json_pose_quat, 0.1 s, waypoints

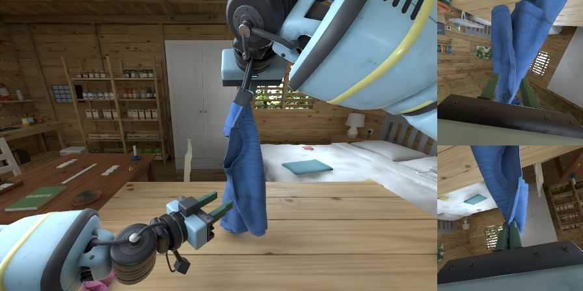R 635 -69 1324, 85 -7 -53, 8 100 -1, 3. L 574 -4 1066, 71 -70 -2, 70 71 0, 44. Base. Head 0 18. Camera 215 0 1332, 95 0 -31, 0 -100 0
{"right": {"position": [0.635, -0.069, 1.324], "rotation": [0.485, 0.035, 0.874, -0.023], "gripper": 0.003}, "left": {"position": [0.574, -0.004, 1.066], "rotation": [0.648, 0.272, 0.660, -0.267], "gripper": 0.044}, "base": [0.000, 0.000, 0.000], "head": [0.002, 0.314]}

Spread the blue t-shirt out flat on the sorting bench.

{"right": {"position": [0.635, -0.069, 1.323], "rotation": [0.485, 0.036, 0.874, -0.023], "gripper": 0.000}, "left": {"position": [0.576, -0.006, 1.066], "rotation": [0.646, 0.271, 0.663, -0.265], "gripper": 0.047}, "head": [0.002, 0.325]}
